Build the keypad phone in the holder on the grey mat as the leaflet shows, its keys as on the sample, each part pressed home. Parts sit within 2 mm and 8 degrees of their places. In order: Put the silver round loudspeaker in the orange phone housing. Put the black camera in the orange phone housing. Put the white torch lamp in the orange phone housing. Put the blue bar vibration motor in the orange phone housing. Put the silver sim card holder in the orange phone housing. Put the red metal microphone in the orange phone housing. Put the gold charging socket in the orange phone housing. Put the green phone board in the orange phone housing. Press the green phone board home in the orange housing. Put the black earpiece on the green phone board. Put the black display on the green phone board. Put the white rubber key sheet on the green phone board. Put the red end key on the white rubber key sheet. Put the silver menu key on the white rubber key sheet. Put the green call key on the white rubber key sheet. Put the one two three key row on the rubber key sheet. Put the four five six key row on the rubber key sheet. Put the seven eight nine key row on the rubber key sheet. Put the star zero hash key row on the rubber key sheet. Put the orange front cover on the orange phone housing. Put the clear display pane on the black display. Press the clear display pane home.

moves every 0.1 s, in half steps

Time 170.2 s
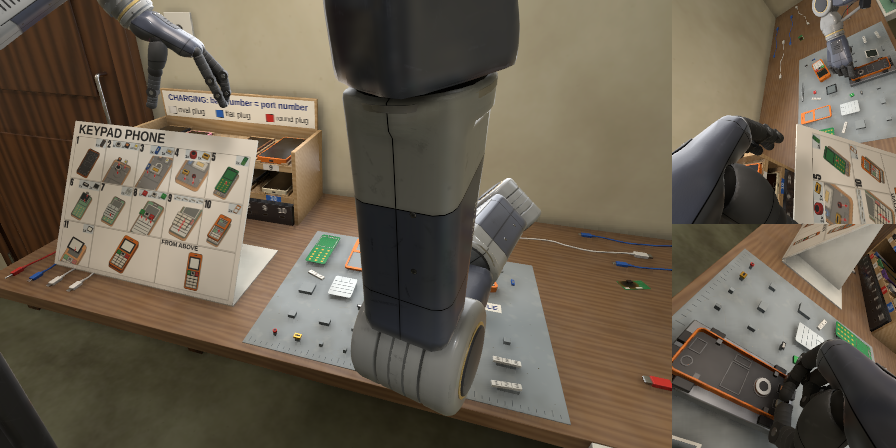C529 R529611376500600500408500539000t518537606i519554608m506545565r490541558l479541552e515559306 L434533418501600500401501486096t515512623i521394624m504394625r487393622l472396602e356523378

hold
hold
hold
R500498497
hold
hold
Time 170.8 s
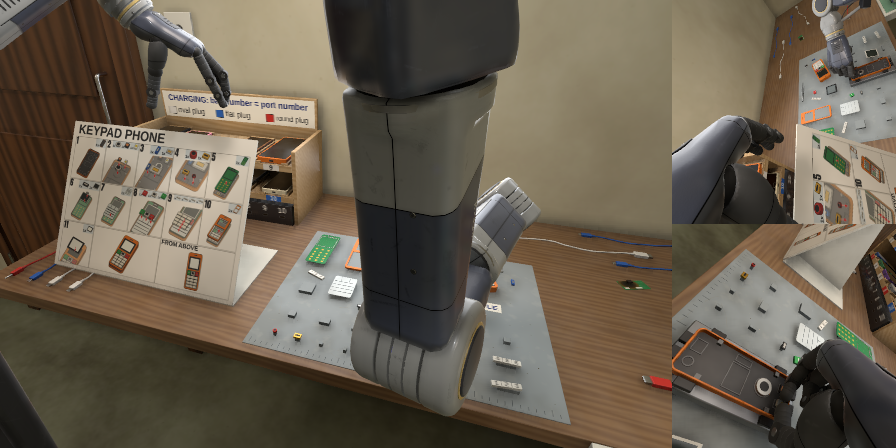C529 R529611376500600500408500538000t518537606i519554608m506545565r490542558l479541552e515559306 L434533418501600500401501486096t515512623i521394624m504394625r487393622l472396602e356523378

Rt501503499i501497498
Rt500501500i500499500
Rt500499500i500501500
Rt500498500i500502500
Rt500497500i500503500
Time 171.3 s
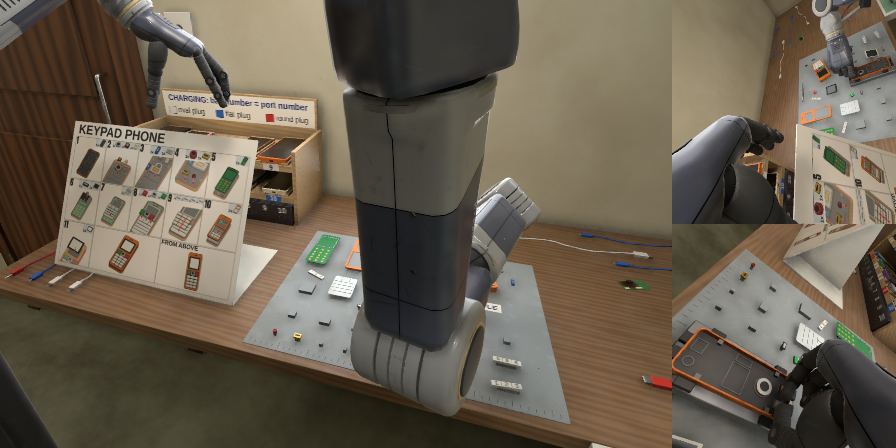C529 R529611376500600500408500538000t518535606i519555608m506545565r490542558l479541552e515559306 L434533418501600500401501486096t515512623i521394624m504394625r487393622l472396602e356523378

Rt500499500i499504500m500500502r500499502l500500502
R499498499m500499506r501498503l500499503
R500488497m500500506r501497504
R502478496t500497500i500504499m500500503r500498504
R512470492498500494500t499489501i499512499m500500502r500500502l500500502
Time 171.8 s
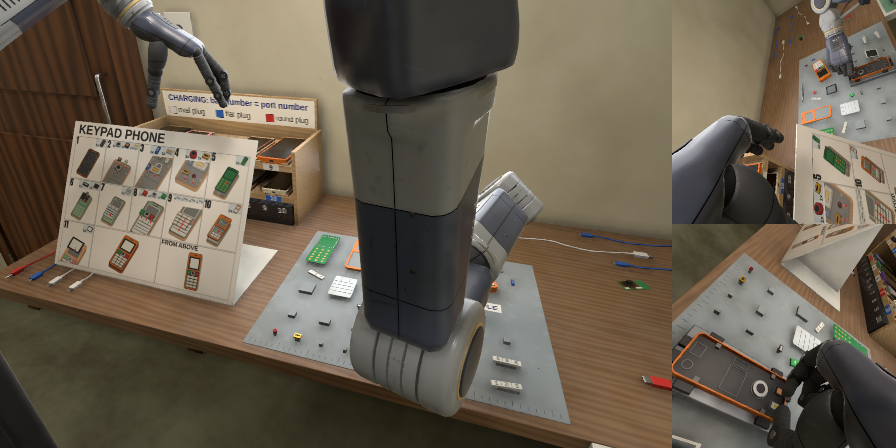C529 R530608376501600500408501538004t518533606i518561608m506544570r490539562l478540555e515559306 L434533418501600500401501486096t515512623i521394624m504394625r487393622l472396602e356523378

R524466484496500490500t497481502i497519500m500500502r500500502
R538476477t497482509i497524513m500499504r500500502e516498497
R548490473t498481515i498522517l500500502
R544498477t502478515i500521514r500500502
R529500485t501482509r500501501
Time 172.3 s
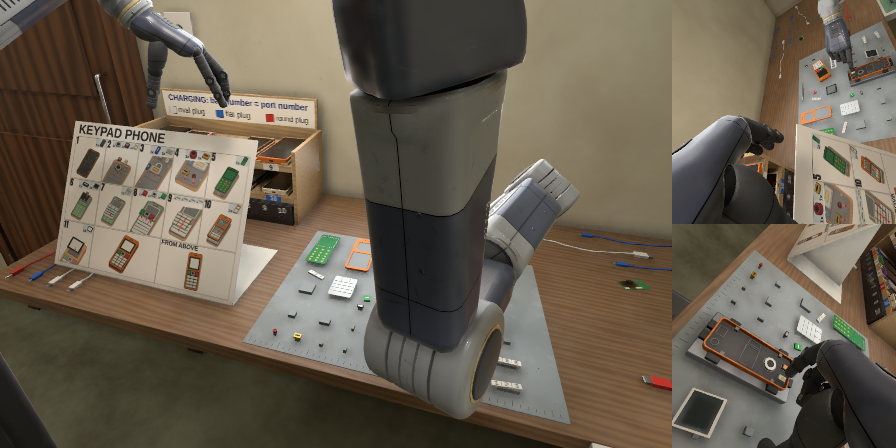C529 R540604370504600498408505538053t516502623i515596625m506543574r490539565l478540558e518558305 L434533418501600500401501486096t515512623i521394624m504394625r487393622l472396602e356523378

R515500492t501490503i500506501r500501501l501500501
Rt499497500l501499501
Rt499498500
hold
R499502499
R500508500
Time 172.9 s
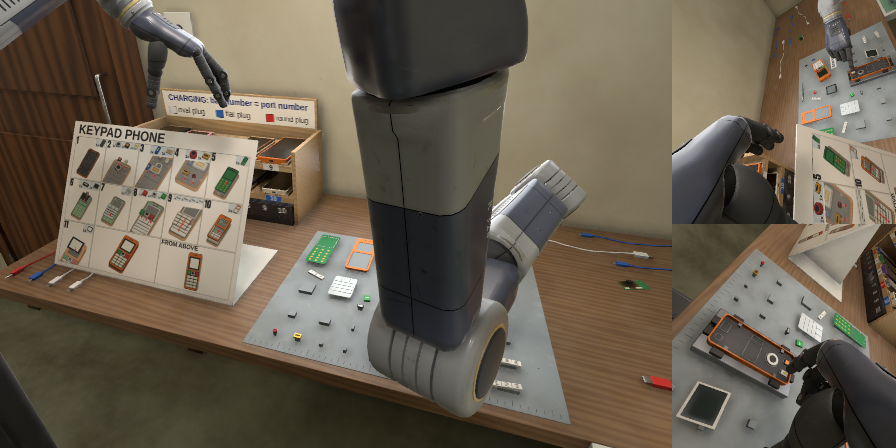C529 R541604370504600498408505538062t515495624i515599625m506543574r490540566l479539559e518558305 L434533418501600500401501486096t515512623i521394624m504394625r487393622l472396602e356523378

R500514503
R501512501
R501508499
R500504497
R500498497
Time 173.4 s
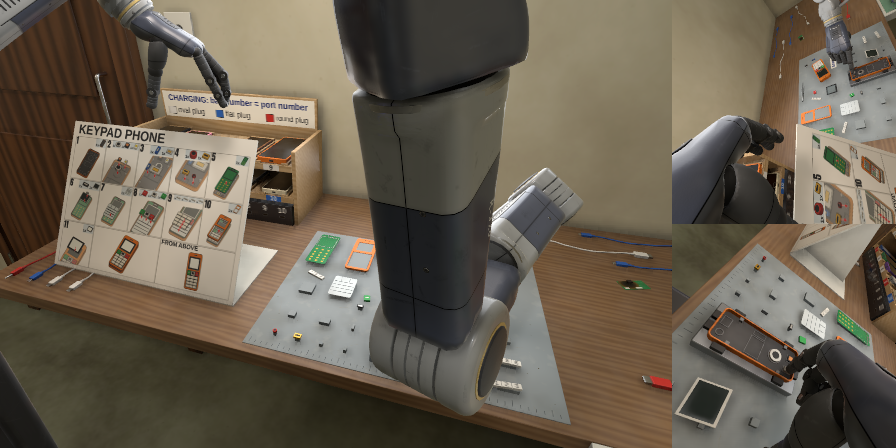C529 R542607370504600498408505538062t515494624i515599625m506543574r490540566l479539559e519558306 L434533418501600500401501486096t515512623i521394624m504394625r487393622l472396602e356523378

R500484500
R500472500
R499478499
hold
hold
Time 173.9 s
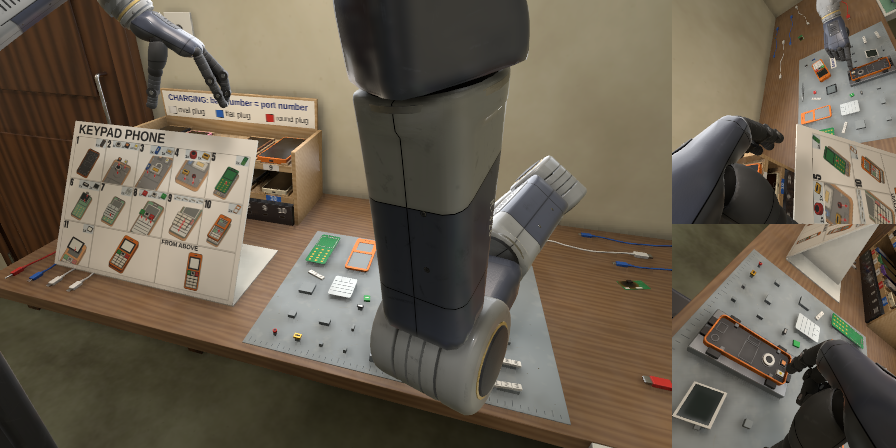C529 R541603371505600498408505538062t515494624i515599625m506543574r490540566l479539559e519558306 L434533418501600500401501486096t515512623i521394624m504394625r487393622l472396602e356523378

hold
hold
R517496507500518500500t500505500i500495500
R534490518501538501500t500510499i500488496
R552490532503550500500t500513493i500488493
R564494539503556500500t500513487i501487485
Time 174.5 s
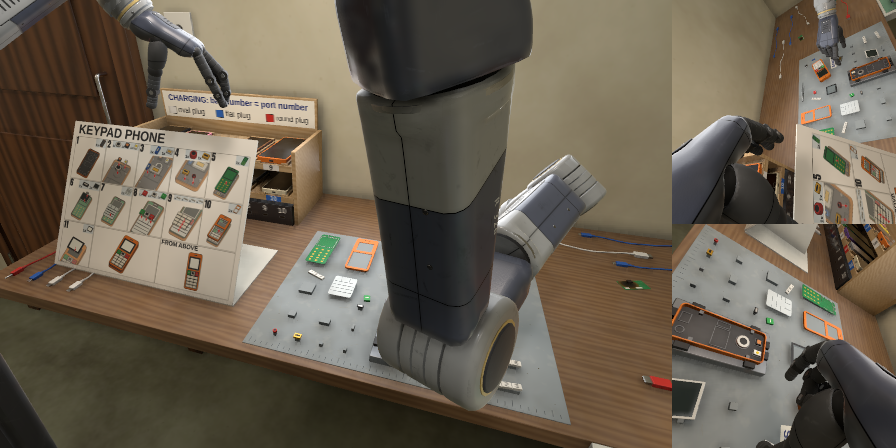C529 R550602376503600498423504564043t515507621i515586620m506543574r490540566l479539559e521558307 L434533418501600500401501486096t515512623i521394624m504394625r487393622l472396602e356523378

R571498541503558500500t500512484i501489486
R571500541503560500500t501511488i502489490
R571502541504560499500t501513493i501490496
R570506543504560499500i501491499
R570508543503560500500t501510499
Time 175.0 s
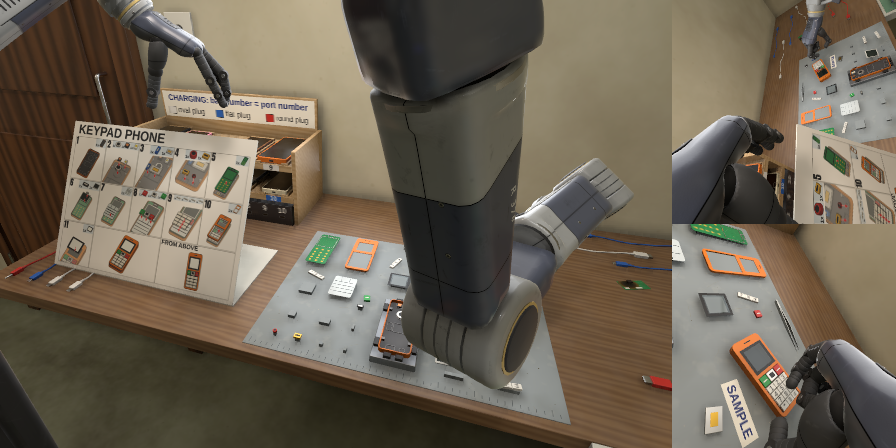C529 R570603388501600498470502595017t517524606i517569608m506543574r490540566l479539559e526556310 L434533418501600500401501486096t515512623i521394624m504394625r487393622l472396602e356523378

R568510541503560500500i501495500
R568516541503560500500t500496500i501498499
R564524539503558500500t500501499i501492497m500500498r500500498l500500498
R546528528501552499500t500499500i500498500m500500501r500500501l500500501
R529530517501542499500t500502500m500500501r500500501l500500501
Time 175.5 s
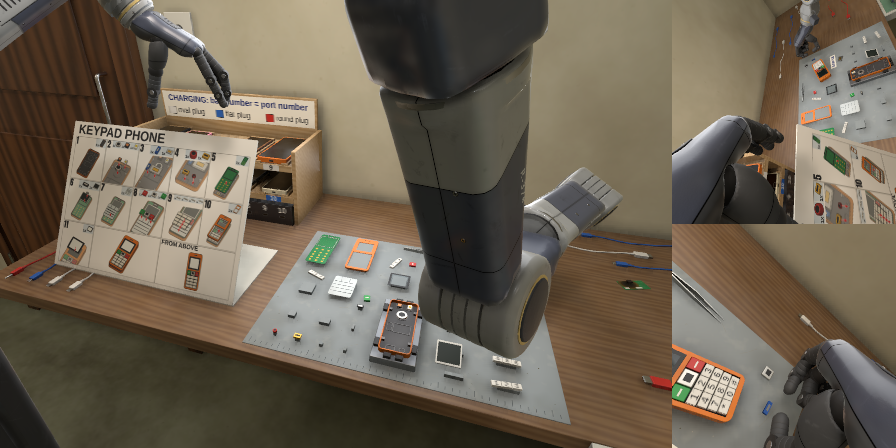C529 R586609398499600499522501598011t517527606i518563607m506543574r490540565l479539559e530554316 L434533418501600500401501486096t515512623i521394624m504394625r487393622l472396602e356523378

R512526505501524499500i500501501m500500501r500500501
R501518499t501506498i501494498m500500498r500501498l500501498
R497510497500502497500t501502500i500501500m500501500r499500500l501500500
Rl501500500
Rm500500501r500500501l500500501
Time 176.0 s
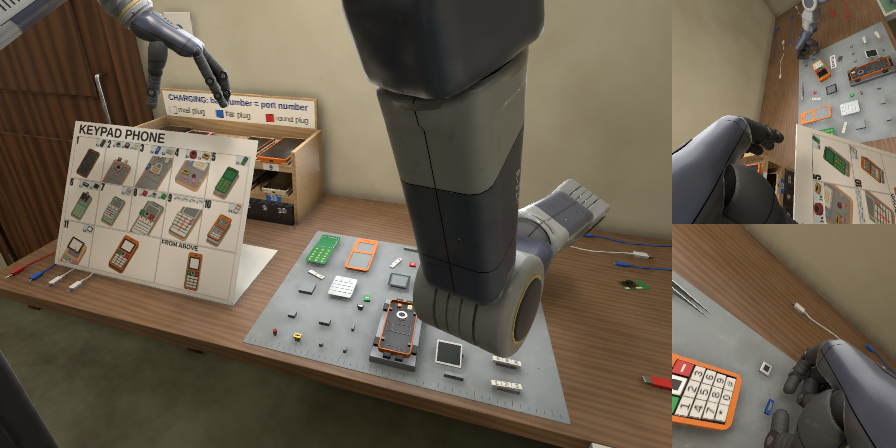C529 R587612399500600500529500596009t518530606i518564607m506544574r490540566l479539559e529554316 L434533418501600500401501486096t515512623i521394624m504394625r487393622l472396602e356523378

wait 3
R499498499
hold
hold
R496512498
R493524498
R495522497
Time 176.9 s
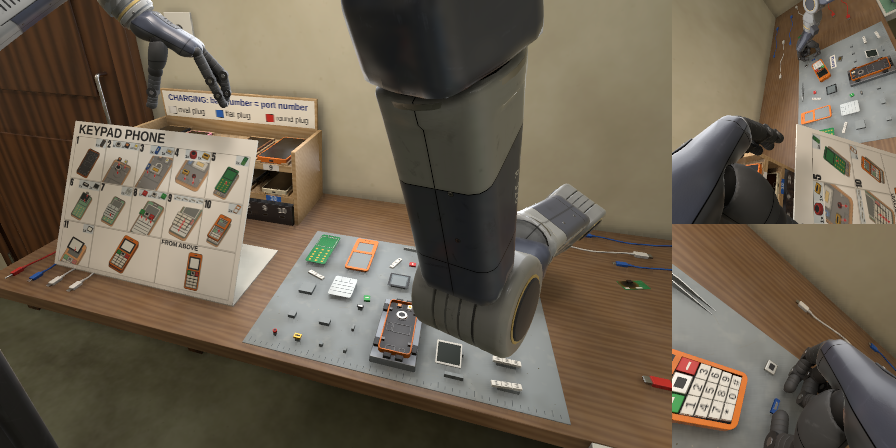C529 R586615399500600500529500596010t518529606i518565607m506543574r490540566l479539559e529554316 L434533418501600500401501486096t515512623i521394624m504394625r487393622l472396602e356523378

R497512497
R499504499
hold
hold
hold
R503498497
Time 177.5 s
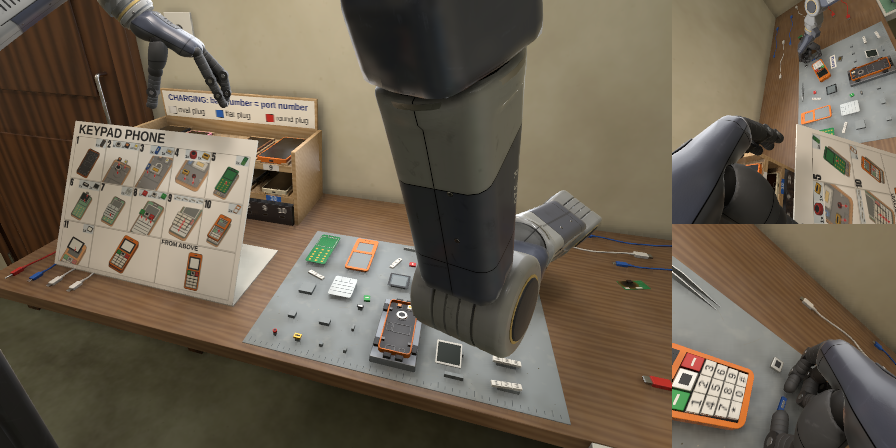C529 R586617399500600500529500596010t518529606i518565607m506543574r490540566l479539559e529554316 L434533418501600500401501486096t515512623i521394624m504394625r487393622l472396602e356523378

hold
R500498497
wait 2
Rt499504500i500496500
Rt499505500
Rt500504500i501495500
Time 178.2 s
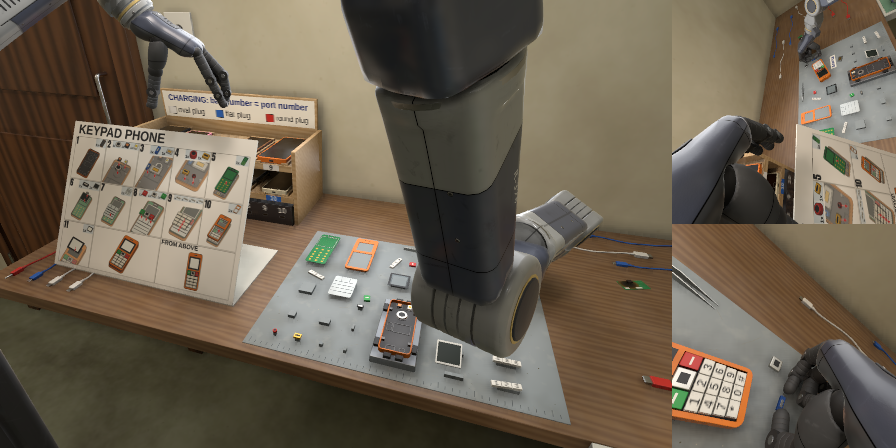C529 R586617398500600500529500596006t517532606i518562608m506543574r490540566l479539559e529554316 L434533418501600500401501486096t515512623i521394624m504394625r487393622l472396602e356523378

Rt500502500i500495500
Rt500501500i500495500
Rt500498500i500499500
Rt501501498i501498498m500500499r500500498l500500499
Rt501502498m500500497r500500497l501500497
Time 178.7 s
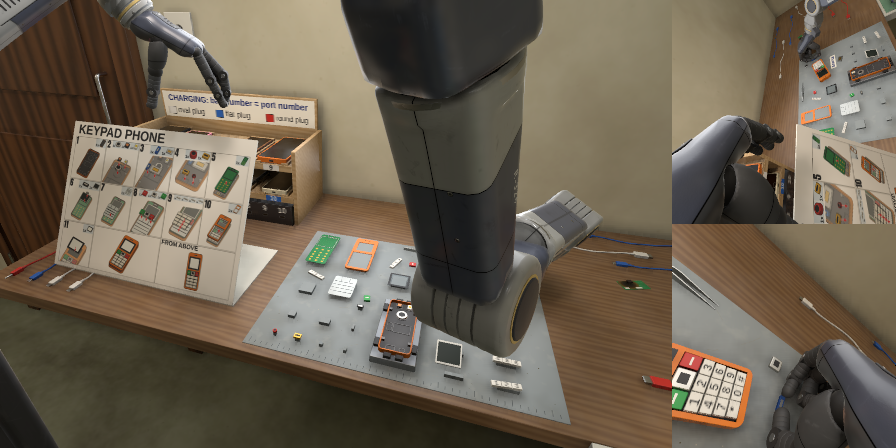C529 R586617398500600500529500596004t517532606i518559608m507543574r490540566l479539559e529554316 L434533418501600500401501486096t515512623i521394624m504394625r487393622l472396602e356523378

Rt501504498i501496498
Rt500503499m500500497r500500497
Rm500500497r500500497l500500498
Rm500500497l500500498
Rm500500497r500500497l500500498
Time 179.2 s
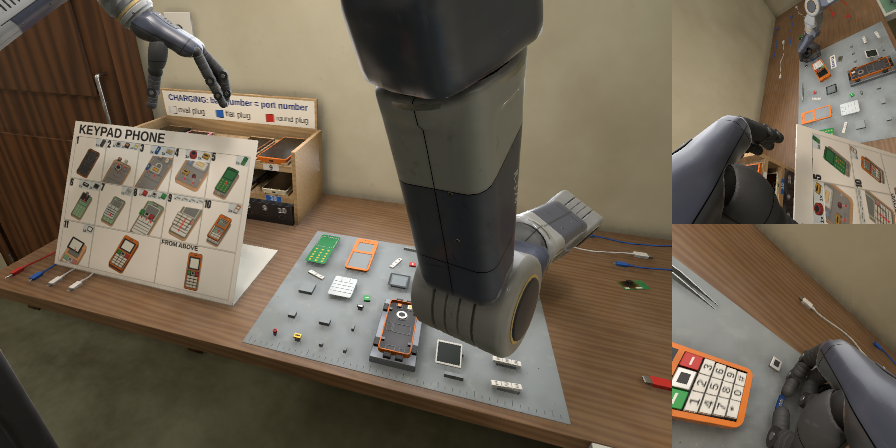C529 R586617398500600500529500596003t518533606i519559608m507543569r490540561l479540555e529554316 L434533418501600500401501486096t515512623i521394624m504394625r487393622l472396602e356523378

Rm500500497l500501498
hold
Rm500501498r500501498l500501498
Re494500511
R500496497
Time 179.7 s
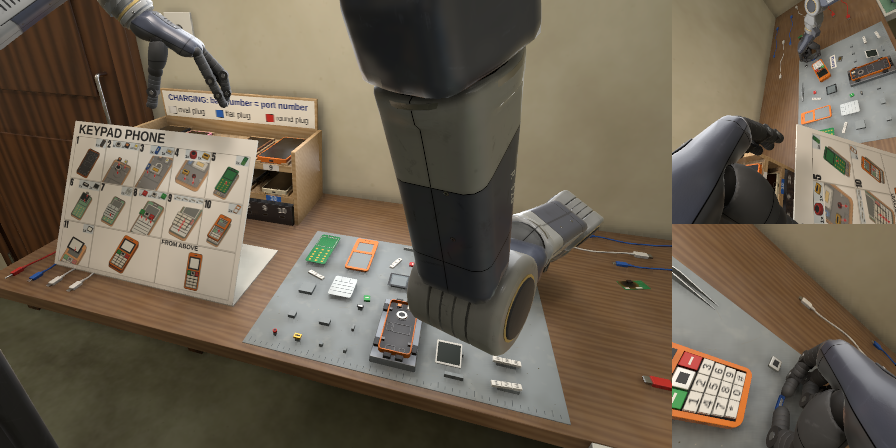C529 R586617398500600500529500596004t518533606i519559608m507544565r490541558l478541552e528554317 L434533418501600500401501486096t515512623i521394624m504394625r487393622l472396602e356523378

R499490499m500500499r499501499
R497478497
R486466491
R467456481
R441456467
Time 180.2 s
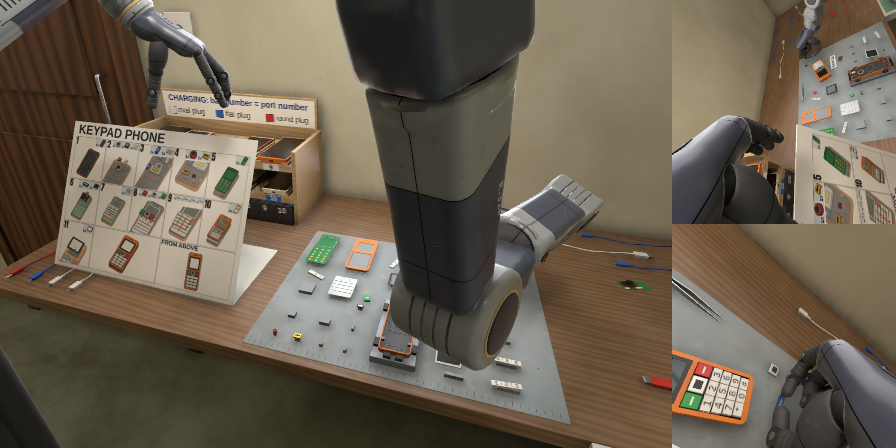C529 R581609396501600500529500596004t518533606i519559608m507544565r490542557l478541552e524556315 L434533418501600499401501486096t515512623i521394624m504394625r487393622l472396602e356523377

R422460457
R412470452
R409480452500502503500
R411488453
R412492455
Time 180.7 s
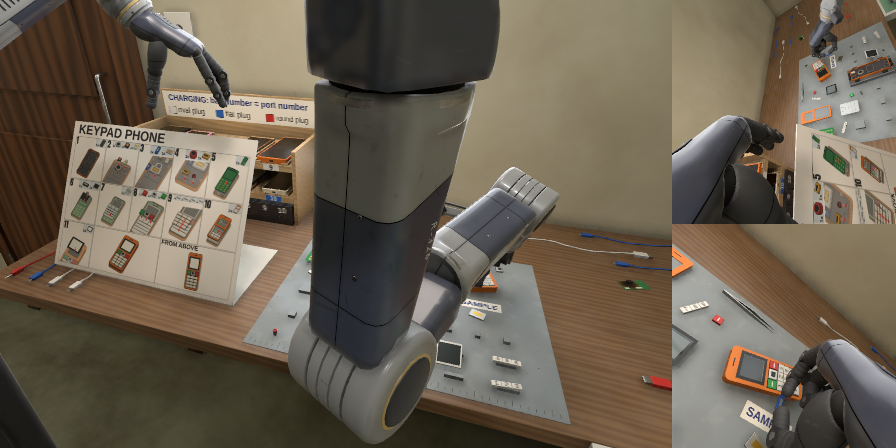C529 R557602383500600500530500595004t518533606i519559608m507544565r490542557l478541552e503559301 L434533418501600499401501486096t515512623i521394624m504394625r487393622l472396602e356523378

R409494455
R408498453500500500500
R409502455
R411508453
R412516452e439460437
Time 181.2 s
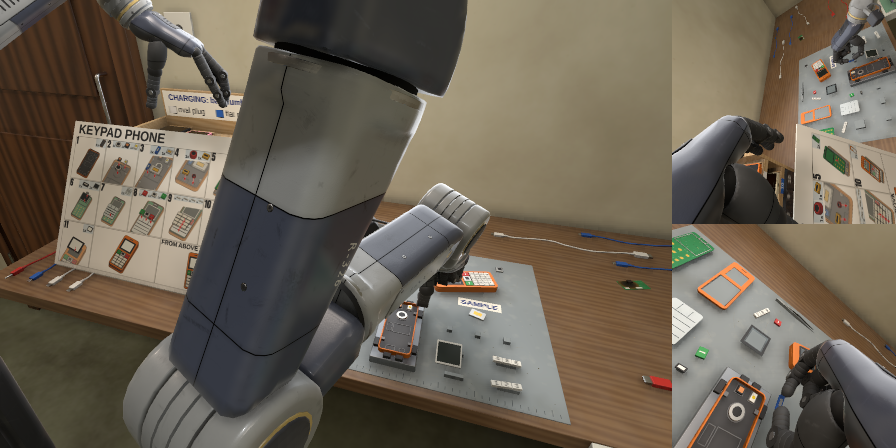C529 R532603371500600500530500595004t518533606i519559608m507544565r490542557l478541552e481553286 L434533418501600500401501486096t515512623i521394624m504394625r487393622l472396602e356523378

R422522457e459462435
R444526467e478472450
R466528479e492484470
R485524489e501494486
R496516496e503498497
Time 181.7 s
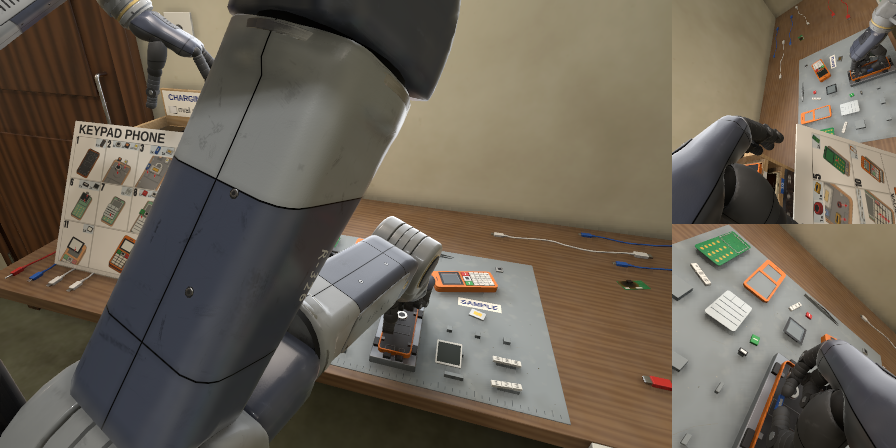C529 R521609364500600500530500595004t518533606i519559608m507544565r490542557l478541552e474546274 L434533418501600500401501486096t515512623i521394624m504394625r487393622l472396602e356523378

Re501500501
hold
hold
hold
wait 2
R503500497
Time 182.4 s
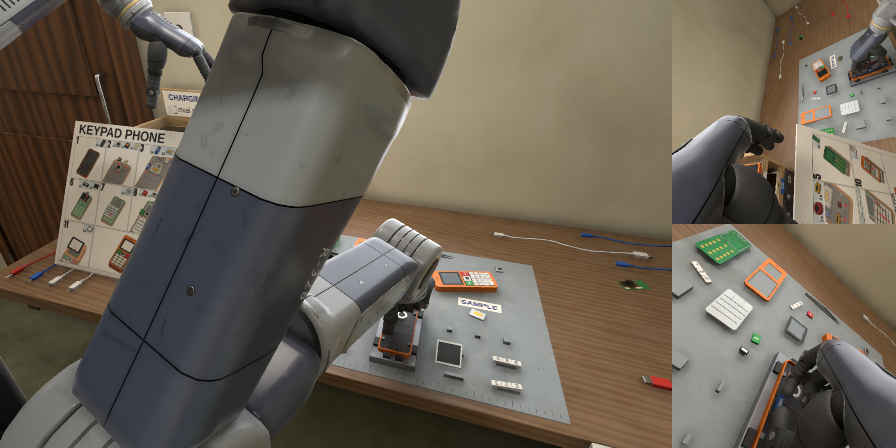C529 R521610365500600500530500595004t518533606i519559608m507544565r490542557l478541552e474546274 L434533418501600500401501486096t515512623i521394624m504394625r487393622l472396602e356523378

hold
hold
R500508497500504500500
R500514497500508500500e501500499
R500510497500506500500e504500496
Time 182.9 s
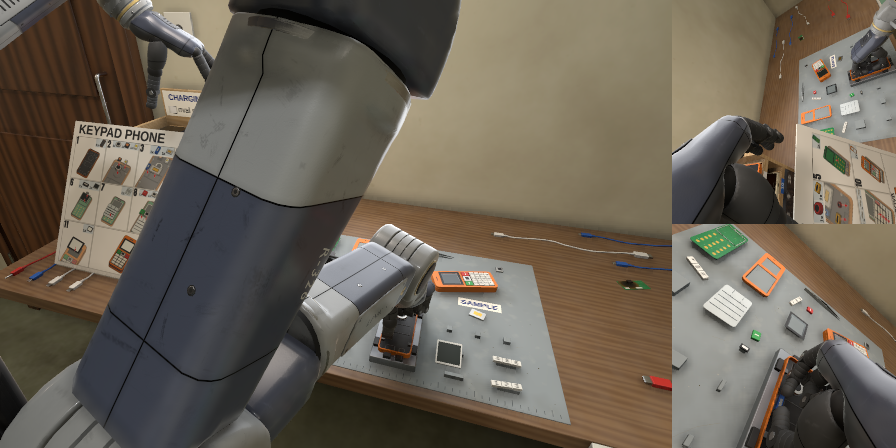C529 R521612364500600500533500594004t518533606i519559608m507544565r490542557l478541552e475546274 L434533418501600500401501486096t515512623i521394624m504394625r487393622l472396602e356523378

R500502497
R500500497
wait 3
R502500496
hold
hold
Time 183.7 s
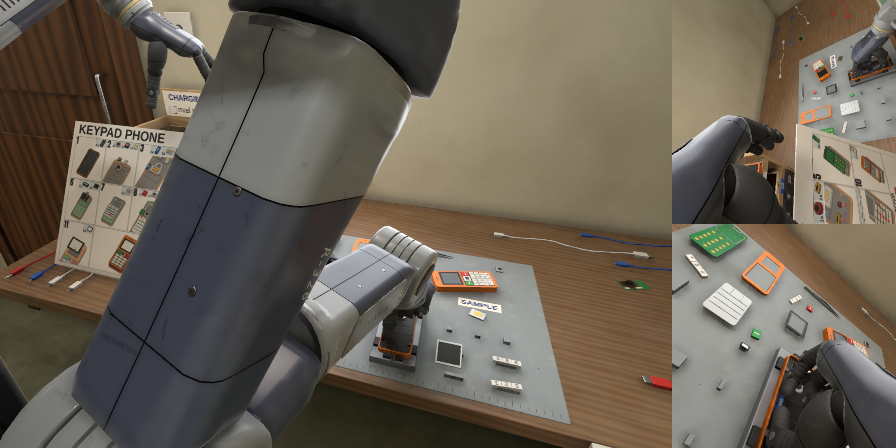C529 R521612364500600500534500594004t518533606i519559608m507544565r490542557l478541552e475546273 L434533418501600500401501486096t515512623i521394624m504394625r487393622l472396602e356523378

hold
Rt500502499i500498499
Rt501500500i500499500
Rt500498500i500502500
Rt500497501i500503500
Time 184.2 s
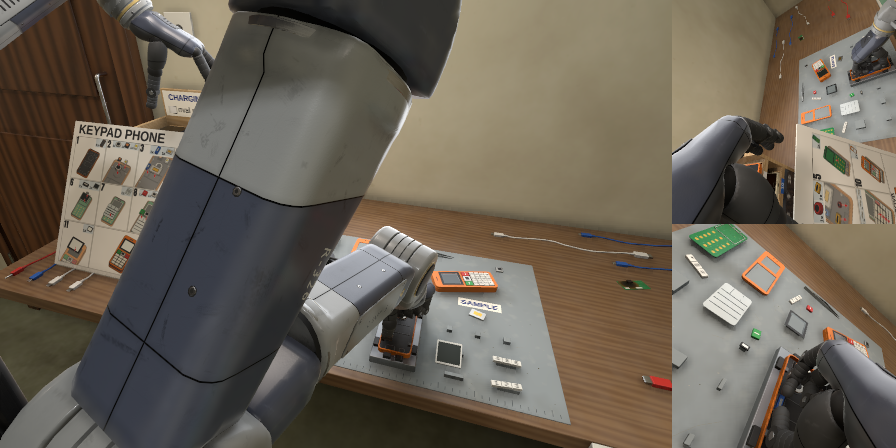C529 R521612364500600500534500594004t518533606i519559608m507544565r490542557l478541552e475546273 L434533418501600500401501486096t515512623i521394624m504394625r487393622l472396602e356523378

Rt500497500i500504500m500500501
Rt499499500m500499505r500498503l500500502
R501494499i499501500m500500506r501497504l501498503
R501484499m500500506r500499506l500499505
R498472491499500501500t499493501i498508500m500500505
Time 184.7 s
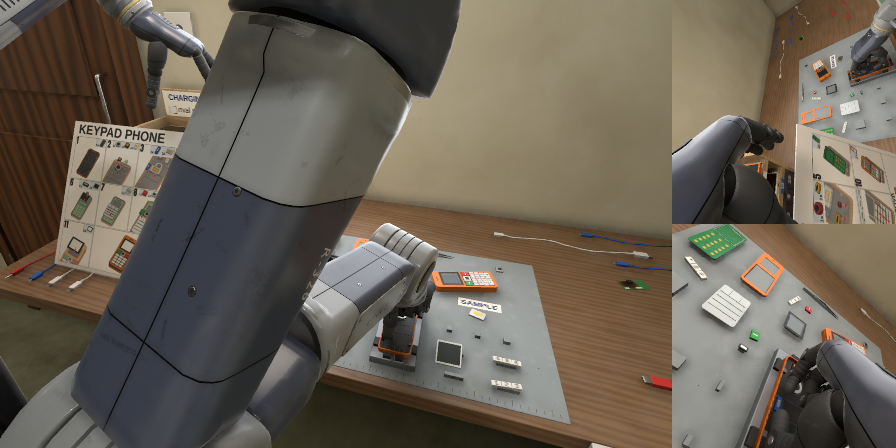C529 R521610364500600500534500594008t517530607i518563608m507544570r490539561l479539555e475545273 L434533418501600500401501486096t515512623i521394624m504394625r487393622l472396602e356523378

R493464480493500504500t498484503i497517502r500501503l500500503
R485468465491500502500t497484509i497523513r500500502e499486474
R477484453t499480515i499523517m500500501r500500502l501500502e496472456
R479496452499500501500t500478514i500517513
R485500462t503482508
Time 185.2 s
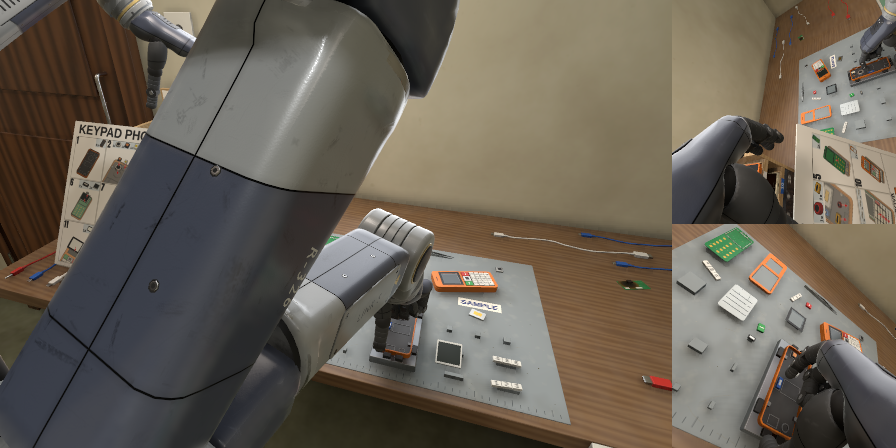C529 R517604355498600495534505594049t515505622i515593625m507543574r490540565l479539559e472539265 L434533418501600500401501486096t515512623i521394624m504394625r487393622l472396602e356523378

R493502480t501490503i500505501
R498502491t499497500
hold
hold
hold
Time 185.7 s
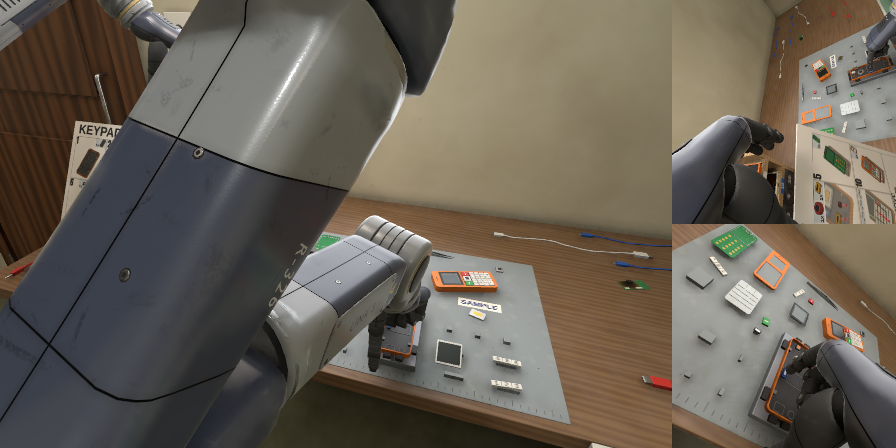C529 R515605352498600495534505594061t515495624i515599626m507543574r490540566l479540559e471537263 L434533418501600499401501486096t515512623i521394624m504394625r487393622l472396602e356523378

R501504499
R503510497
R503512497
R501508499
R500504500
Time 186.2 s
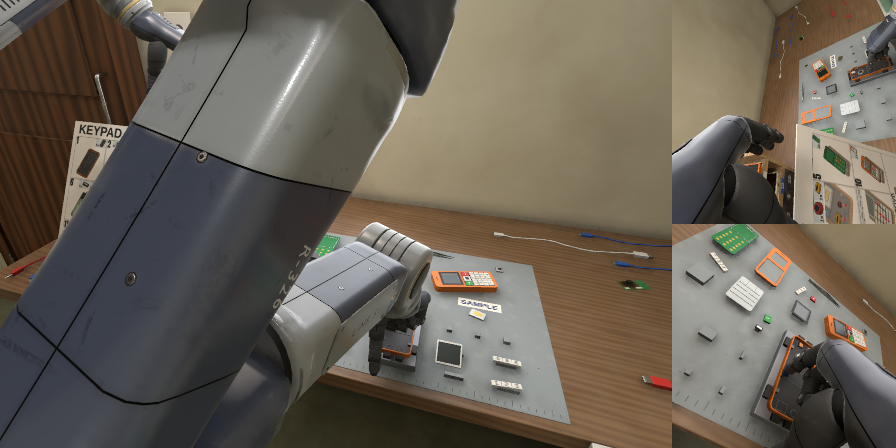C529 R516607352498600495534505594061t515495624i515598626m507543574r490540566l479540559e472538264 L434533418501600500401501486096t515512623i521394624m504394625r487393622l472396602e356523378

R500502500
R501502501
R501500501
R501496499i500501500
R501490499
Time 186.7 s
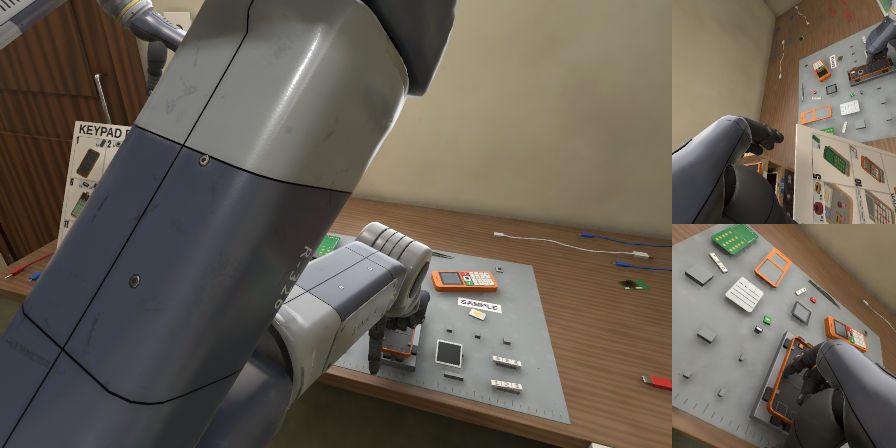C529 R516607353498600495534505594061t515495624i515599626m507543574r490540566l479540559e472538264 L434533418501600500401501486096t515512623i521394624m504394625r487393622l472396602e356523378

R501482499
R501478499
R500484497i500499500
hold
hold
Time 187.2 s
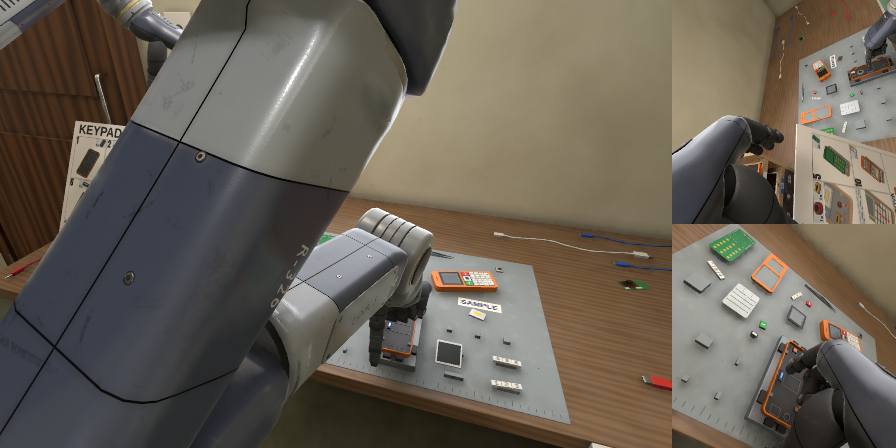C529 R516603353498600495534505594061t515495624i515598626m507543574r490540566l479540559e472538264 L434533418501600500401501486096t515512623i521394624m504394625r487393622l472396602e356523378

hold
R521494508501504499500t500509500i500492500
R543488518501508499500t500512496i500489495
R563492529501512499500t500513492i500490494
R578498537501512499500t501513483i501489484
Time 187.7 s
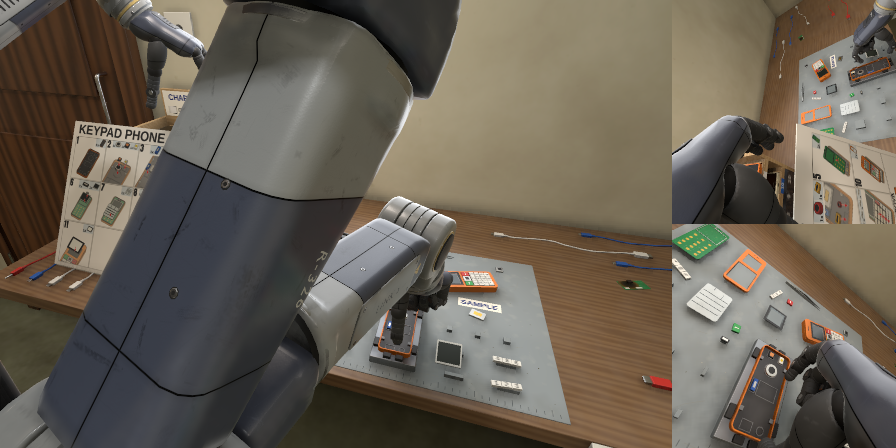C529 R526601358499600496540504592042t515508619i515586621m507543574r490540566l479540559e474543269 L434533418501600500401501486096t515512623i521394624m504394625r487393622l472396602e356523378

R587502541501514499500t501509486i501489486
R587504541503514500500t501511490i501490489
R587508538503514500500t500511496i501490496
R586512536503512497500t501511499i501494499
R584520538503512497500t501508500i501495500
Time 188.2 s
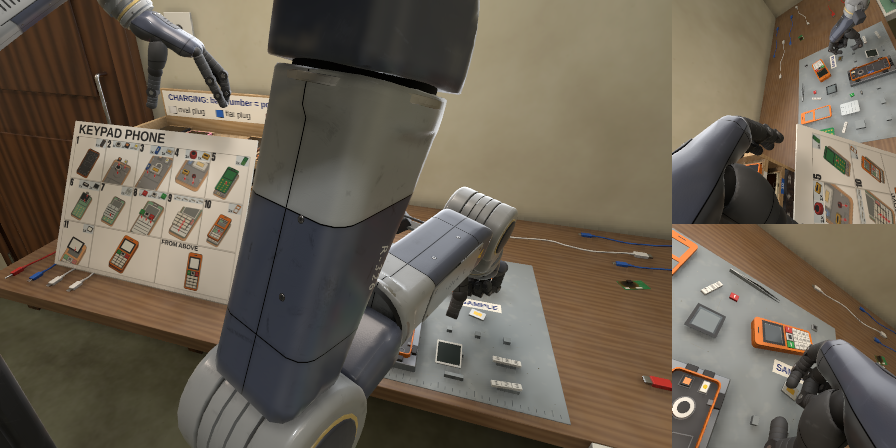C529 R550604370499600498551502586017t517525607i517571608m507543574r490540566l479540559e488555286 L434533418501600500401501486096t515512623i521394624m504394625r487393622l472396602e356523378

R580526536503514497500i501495500
R561532526503512497500t499496499i500496499
R536534514501510499500t499497500i500497500
R514528504501506499500t500501500
R503516500t501503500
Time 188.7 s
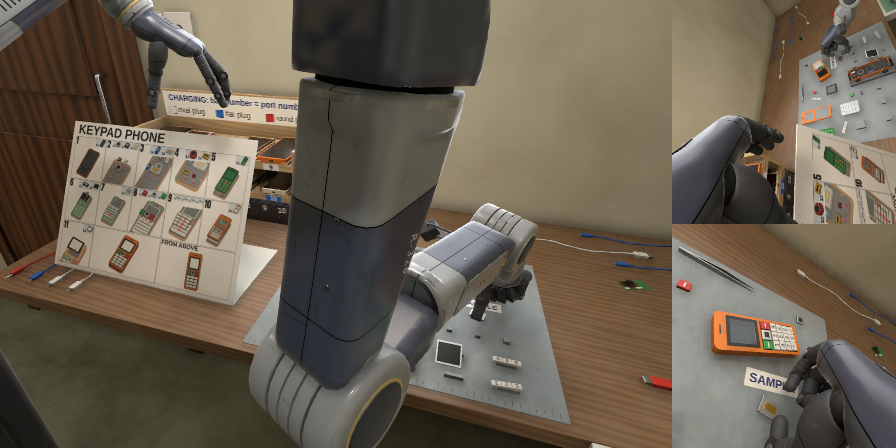C529 R562612375500600500558500581014t517526607i517566608m507543574r490540566l479540559e496558296 L434533418501600500401501486096t515512623i521394624m504394625r487393622l472396602e356523378

R497508497t501502499i501497499
Rt501507497i502492497m500500498r500500498l500500498
Rt500501499i500498499m499500500r500500501l500499500
Rt500500501i499503501m500500501r500500501
R501500499
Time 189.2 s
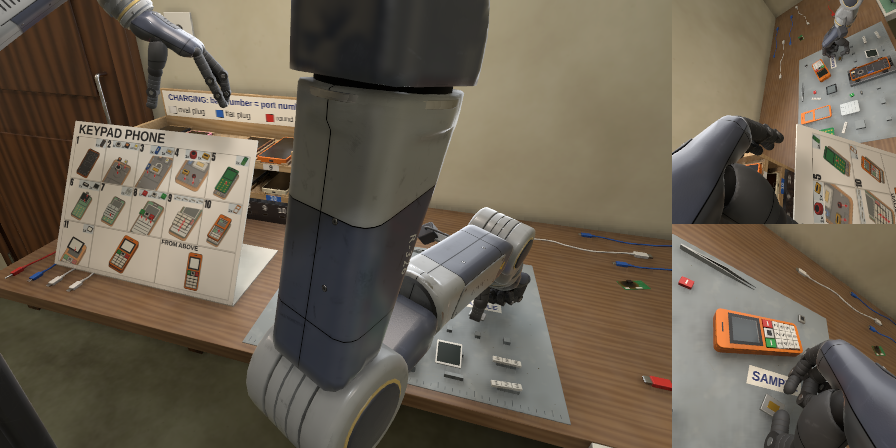C529 R562613375500600500558500581010t517529606i518564607m506543574r490540566l479539559e496558295 L434533418501600500401501486096t515512623i521394624m504394625r487393622l472396602e356523378

R499510499
R496518498
R496516498
R501510499
R501504499
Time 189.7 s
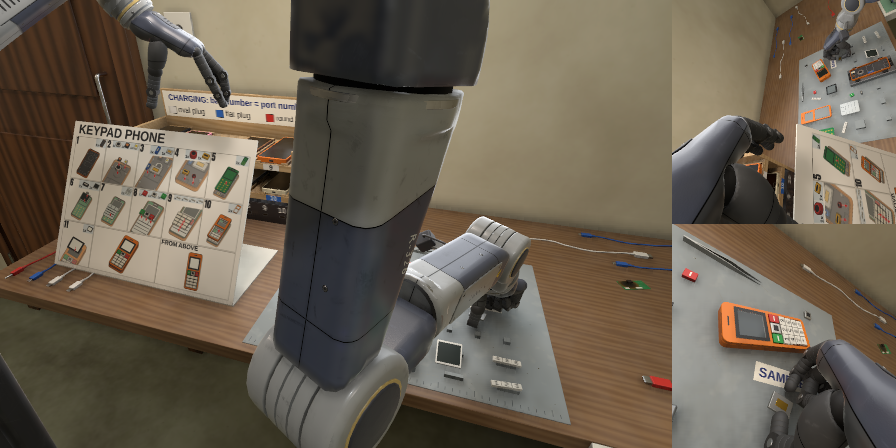C529 R561617376500600500558500581012t517528607i517566608m507543575r490540566l479539559e496558295 L434533418501600500401501486096t515512623i521394624m504394625r487393622l472396602e356523378

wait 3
R502502496
hold
hold
R501500499
hold
hold
Rt500504500i500496500
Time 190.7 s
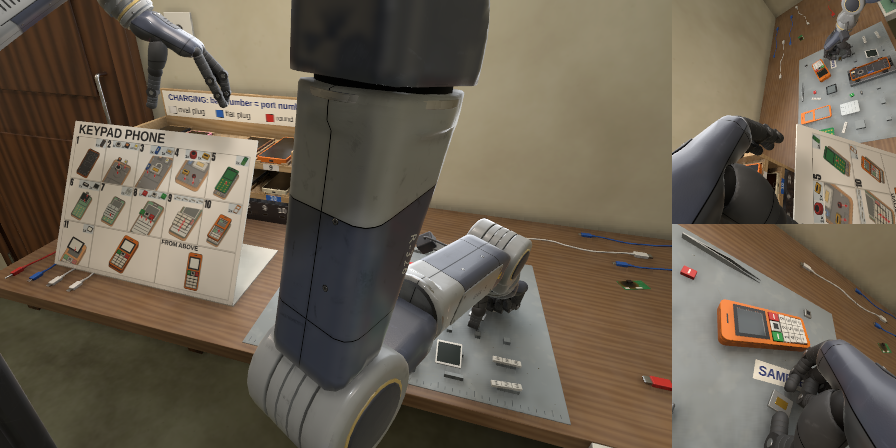C529 R562617375500600500558500581012t517528607i517566608m507543575r490540566l479539559e496558295 L434533418501600500401501486096t515512623i521394624m504394625r487393622l472396602e356523378

Rt500505500i501495500
hold
Ri501495500
Rt500500499i500495500
Rt500499499i500498499m500500499r500500499
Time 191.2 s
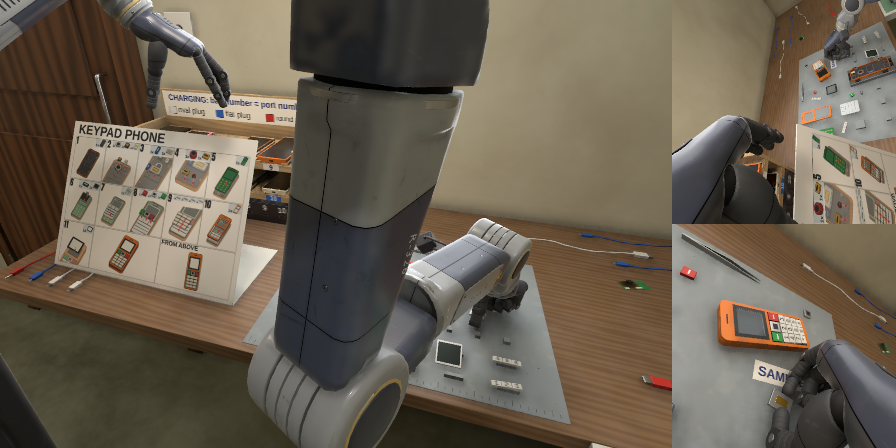C529 R562617375500600500558500581005t517532607i518561608m507543575r490540566l479539559e496558295 L434533418501600500401501486096t515512623i521394624m504394625r487393622l472396602e356523378

Rt500502498i500497498m500500497r500500497l501501498
hold
Rt501505498i501496498m500500497r500500497l501500497
Rm500500497r500500497l500500497
Rt500504498m500500497
